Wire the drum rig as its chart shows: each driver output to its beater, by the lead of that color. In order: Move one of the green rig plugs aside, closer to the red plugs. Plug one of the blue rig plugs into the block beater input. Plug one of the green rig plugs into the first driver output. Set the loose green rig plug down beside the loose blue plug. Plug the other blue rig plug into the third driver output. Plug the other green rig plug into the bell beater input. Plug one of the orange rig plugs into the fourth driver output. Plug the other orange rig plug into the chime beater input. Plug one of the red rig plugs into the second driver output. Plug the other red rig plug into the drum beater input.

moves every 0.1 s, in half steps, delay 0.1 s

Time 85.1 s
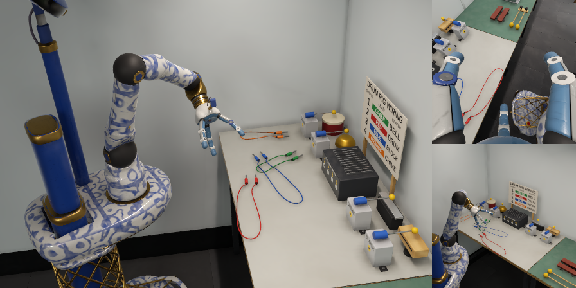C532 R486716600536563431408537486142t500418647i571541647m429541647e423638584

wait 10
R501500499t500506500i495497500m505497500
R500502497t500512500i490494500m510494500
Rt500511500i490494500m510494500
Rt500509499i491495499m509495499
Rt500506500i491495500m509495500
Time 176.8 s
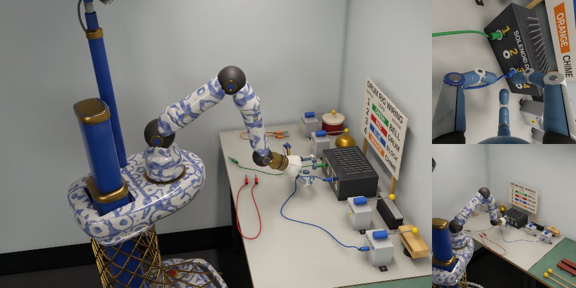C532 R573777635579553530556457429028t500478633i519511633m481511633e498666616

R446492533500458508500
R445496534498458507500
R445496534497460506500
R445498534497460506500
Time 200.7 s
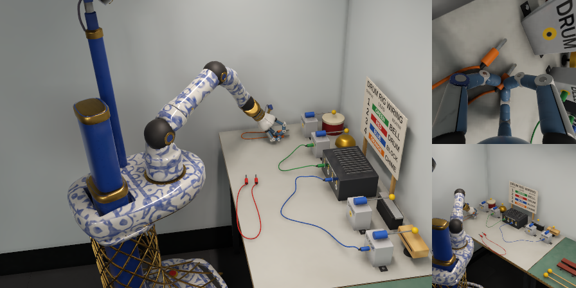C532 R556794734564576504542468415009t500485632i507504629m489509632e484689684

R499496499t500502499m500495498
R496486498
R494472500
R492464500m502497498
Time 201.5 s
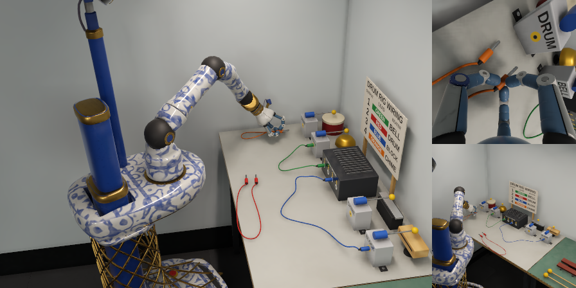C532 R554785734565576503542468415012t500485633i510506631m487508633e482682681

R500500500
hold
R499498496
R489494470
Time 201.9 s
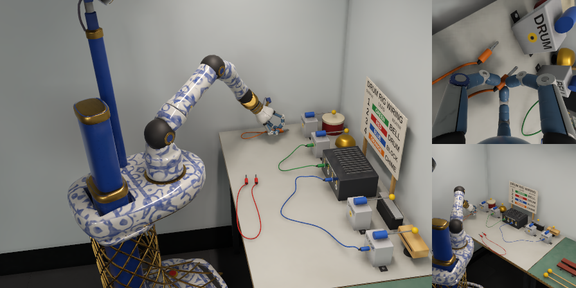C532 R554784734565576503542468415012t500485633i510506631m487508633e482681681

R479488441
R470480416
R468478402
R468476396t500503498i499499500m503496498
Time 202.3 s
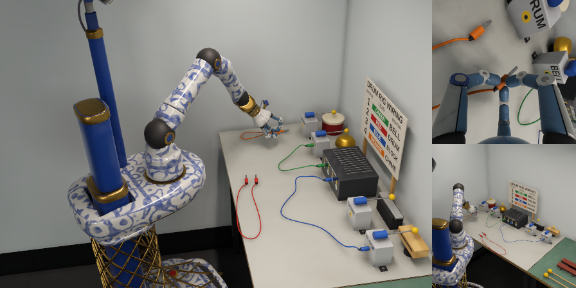C532 R549781721565576504542468415012t500485633i510506631m487508633e479673678

R468476394i498499499m504496497
R471478394499500501500t500504497m505496496
R473482392i498499498
R477484391t500505497i498499499m506495496
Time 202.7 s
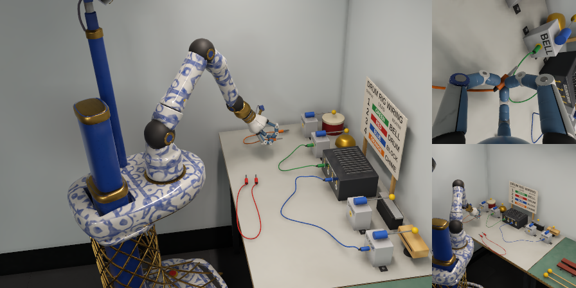C532 R543777699565576505543468415010t500485632i508505630m488508632e474660669

R480486391
R486490389499500501500
R491494392500498500500
R498500391t500504498i501500501m503495497
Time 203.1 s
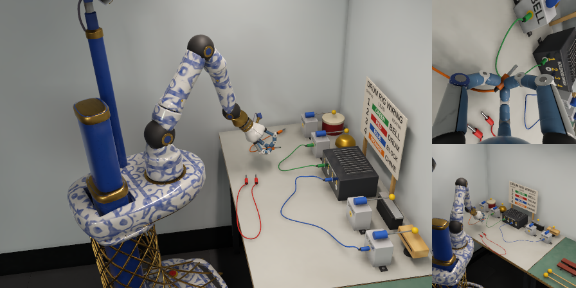C532 R539774676565576505543468416009t500485632i507504629m488508633e473652656

R503504393500498500500t500503499i502501502m501495498
R508508393i503502502
R514512393499498501500m501496498
R522516396i501501500
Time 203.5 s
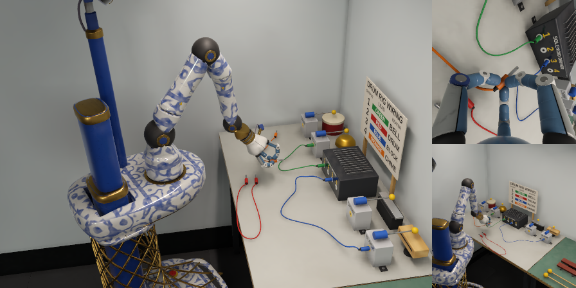C532 R540775653565576505544468416011t500485633i509505631m487508633e478650641

R529516398500498500500m503497498
R537518401
R544518406500496500500
R561520418
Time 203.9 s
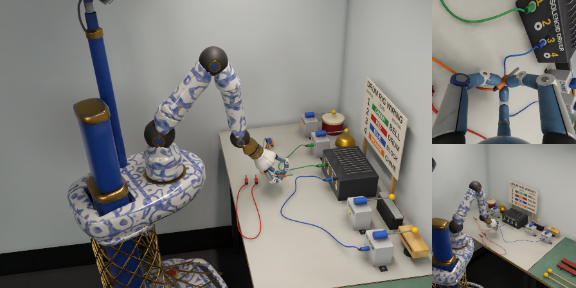C532 R547779632565576506546467417012t500485633i510506631m487508633e484652626

R574520430501498499500
R581516456501498499500
R582512477
R565508495
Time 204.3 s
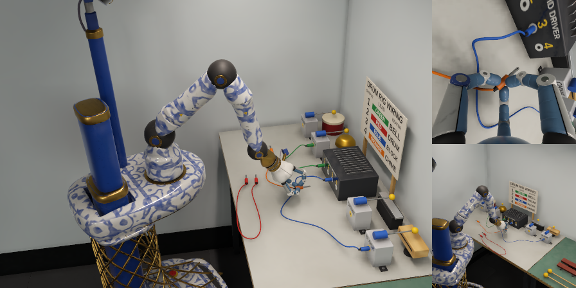C532 R561782619565576507547467418012t500485633i510506631m487508633e491659613

R547504501
R527500503
R513500502
hold
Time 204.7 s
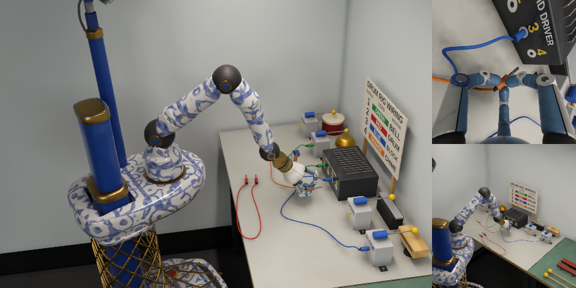C532 R571784618565576507547467418012t500485633i510506631m487508633e495663611

hold
hold
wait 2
R521494505499498501500
R541488509500496503500
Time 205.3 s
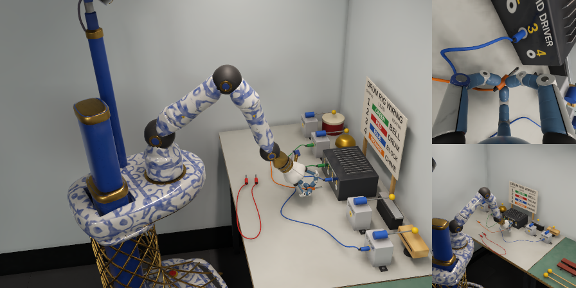C532 R572784618565575507547467418012t500485633i510506631m487508633e495664611

R546488512500498506500
R539490508500498506500
R528492507
R517494504
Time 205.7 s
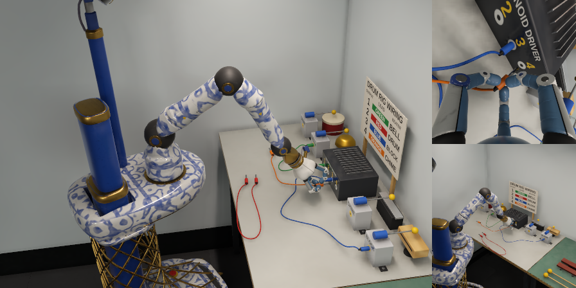C532 R581781621562578508550468419012t500485633i510506631m487508633e496665612

R508496503
hold
hold
hold
R506514492500498500500
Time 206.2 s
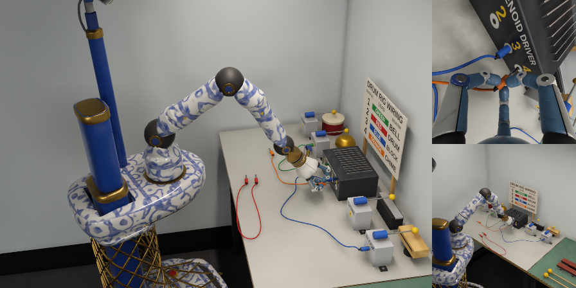C532 R582781621562578509550469419012t500485633i510506631m487508633e497666612

R512526484m504498497
R515522487501498499500
R512508495
R510502499
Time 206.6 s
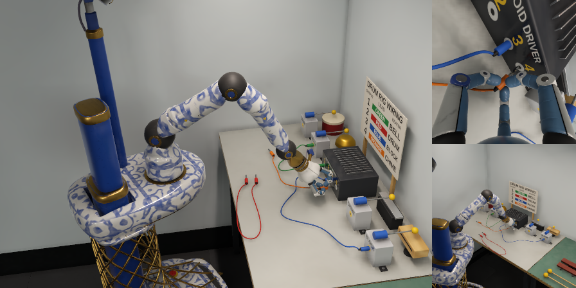C532 R585785619562578509551469420011t500486633i510506631m488509633e499669608

R510504499
R511502501
R510500502
hold
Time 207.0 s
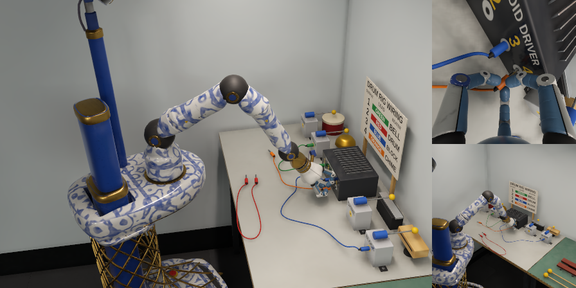C532 R587785619563577510551469420011t500486633i510506630m488509632e500671608

hold
Rt500503498i499499501m503496498
Rm504495498
R503500500i498499500m504495497
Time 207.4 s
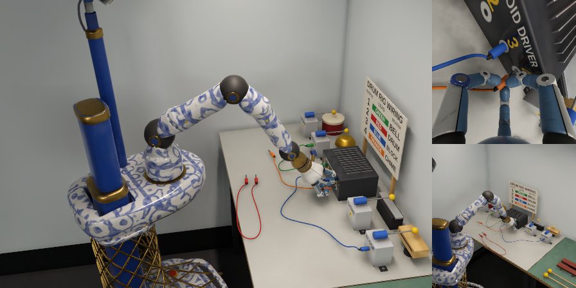C532 R587785619563577510551469420011t500486633i510506630m488509632e500671608

R506500500i499499500
R507500502t500503498m503497498
R507500502t500501499i500500501m501499499
Rt500499500i501501501m500501500
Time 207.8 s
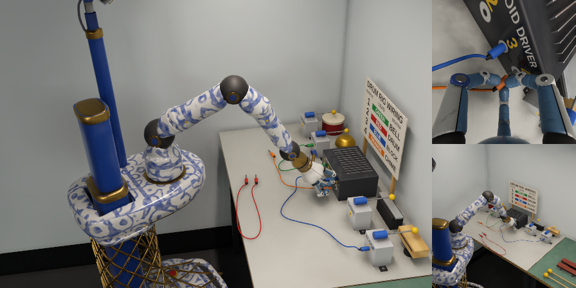C532 R588785619563577510551469420010t500485633i508505630m487508633e500671608

Ri503502501m499501500
Rt500498500m498502500
Rt500497500i504502500m497502500
hold
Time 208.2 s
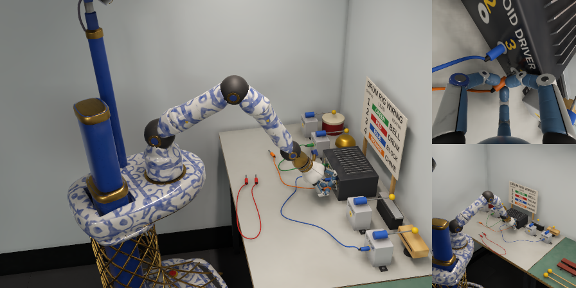C532 R588785619563577510551469420013t500484633i510506630m486509633e500672608

Ri503502501m499500500
Rt500498500i504502502m499500500
R499502499502502487500i504502502m499500500
R499504499503502473500t500498500i505503502m498501500e508508512
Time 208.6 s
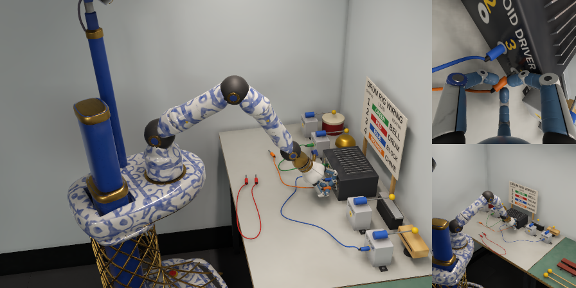C532 R588785619563577510551469420019t500481633i513508631m484510633e500672608

R497506500503502468500t500497500i506503502m497501500
R497506500505502466500i504502501
R497506497505504466500i502501500
R497504497505504466500
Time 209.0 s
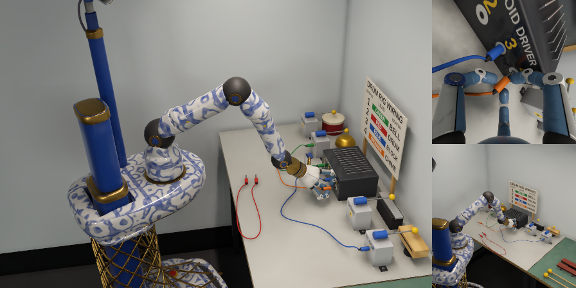C532 R588786619578562511542461418027t500478633i519511633m482511633e502675609

R496506498505502466500
R496506496503502468500
R496504496503502476500
R497502497501502486500
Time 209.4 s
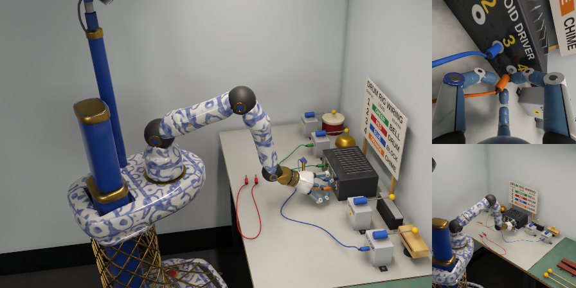C532 R588786618590542510531455416028t500478633i519511632m481511633e506682607

hold
R500502500500500497500
hold
hold
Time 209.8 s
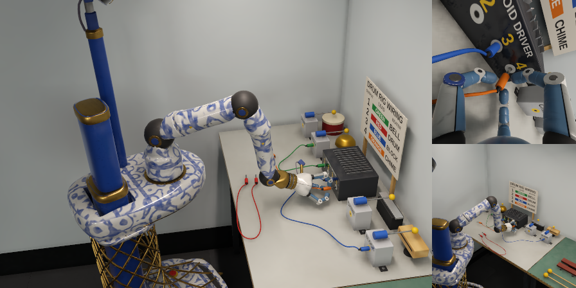C532 R588786618593536510527453416028t500478633i519511632m481511633e507685607

hold
R497500503
R491502505t500502500i498499500m501499500
R484502503t500503499i497499499m504498498
R483502499t500502500i499499500m501500500
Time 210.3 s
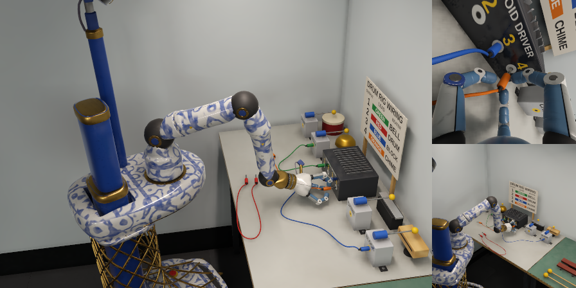C532 R587786618593536510527453416028t500478633i519511632m481511633e508686607

R490500498
hold
hold
Rt500504500i496498500m504497500
hold
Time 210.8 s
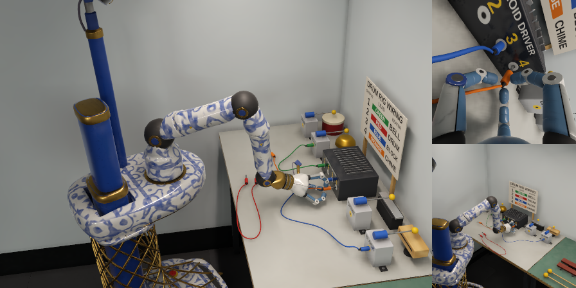C532 R585787618593536510527453416025t500480633i518510632m482510633e507685606

Rt500504500i496498500m505497500
Rt500504500i496498500m505497500
Rt500504500i496498500m505498500
Rt500504500i500501500
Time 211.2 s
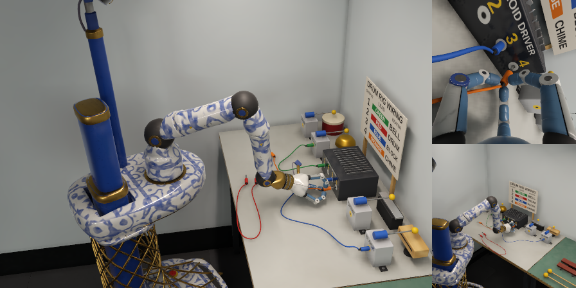C532 R585787618593536510527453416015t500485633i514508633m487507633e507685606

Rt500503498i495497497m505497497
Rt500504497i494496496m506497496
R500498500
R501496499
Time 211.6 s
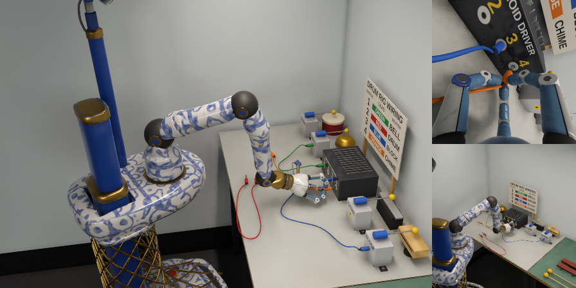C532 R585787618593536510527453416011t500487633i514508633m490506633e507685606

R503494497
Ri494497497
R507496499
R514498501
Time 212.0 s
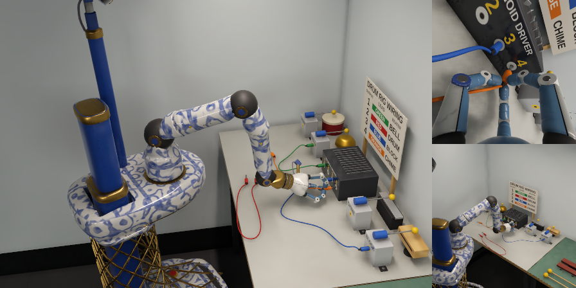C532 R585786618593536510527453416009t500487632i513507632m491505632e507685606

R514498501
R511500501
hold
hold
